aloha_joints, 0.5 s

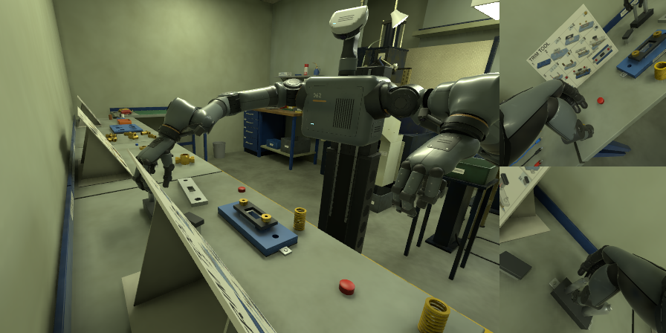R joints 68 47 -67 77 56 -56 46, 752 -161 964, 1 0 -100, 99 10 1, 32, tips 17 22 124, 26 71 125, 6 71 124, -13 40 67. L joints -6 66 19 126 70 -78 10, 491 390 1032, -1 0 -100, -96 27 1, 34, tips 17 -22 123, 26 -72 124, 6 -73 124, -13 -40 67. Torso joints 659. Base. Camera 998 480 1232, -65 -69 -31, -73 68 2
[-0.106, 1.148, 0.332, 2.204, 1.225, -1.357, 0.179, 0.36, 0.017, -0.022, 0.123, 0.026, -0.072, 0.124, 0.006, -0.073, 0.124, -0.013, -0.040, 0.067, 1.186, 0.815, -1.164, 1.346, 0.971, -0.984, 0.795, 0.33, 0.017, 0.022, 0.124, 0.026, 0.071, 0.125, 0.006, 0.071, 0.124, -0.013, 0.040, 0.067, 0.659, 0.000, 0.000, 0.000]

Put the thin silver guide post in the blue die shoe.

[-0.106, 1.148, 0.333, 2.204, 1.225, -1.357, 0.179, 0.35, 0.018, -0.022, 0.124, 0.026, -0.072, 0.124, 0.006, -0.073, 0.124, -0.013, -0.041, 0.066, 1.136, 0.778, -1.183, 1.303, 0.918, -0.924, 0.811, 0.28, 0.017, 0.025, 0.124, 0.026, 0.069, 0.125, 0.006, 0.069, 0.124, -0.013, 0.040, 0.067, 0.659, 0.000, 0.000, 0.000]
